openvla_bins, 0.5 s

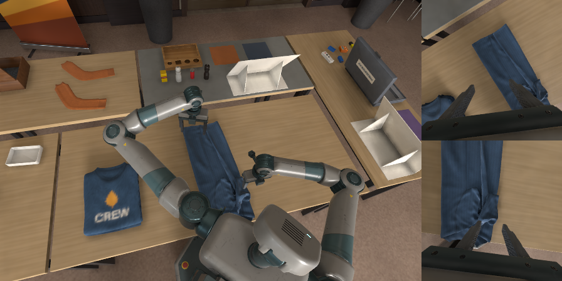R 203 224 1144, -7 49 87, 97 -18 18, 60. L -88 -50 1135, -7 49 87, 99 13 1, 99. Base. Camera 1253, 7 -50 -86

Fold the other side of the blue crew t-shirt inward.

129 146 180 127 125 132 83 128 128 128 128 128 128 198 128 128 128
